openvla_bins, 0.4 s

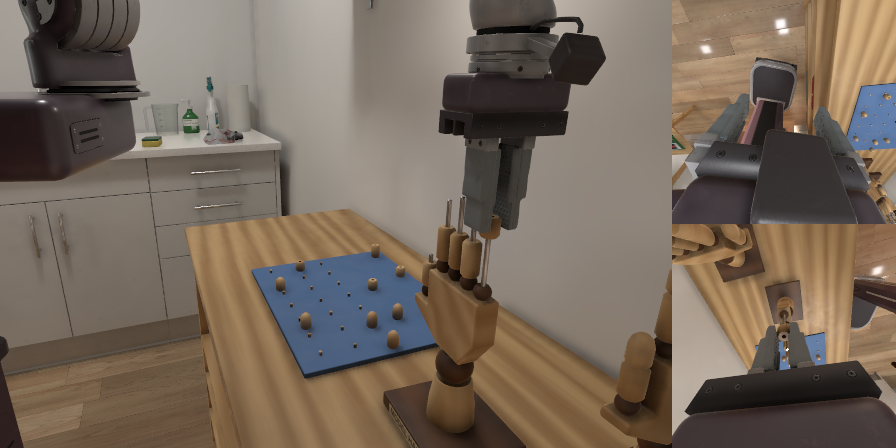R 142 -8 411, 0 95 31, -95 10 -31, 18. L -470 -156 861, 0 95 31, 100 -3 7, 94. Base. Camera 394, 0 -95 -31

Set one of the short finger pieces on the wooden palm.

128 130 128 128 128 128 0 128 128 128 128 128 128 255 128 128 128
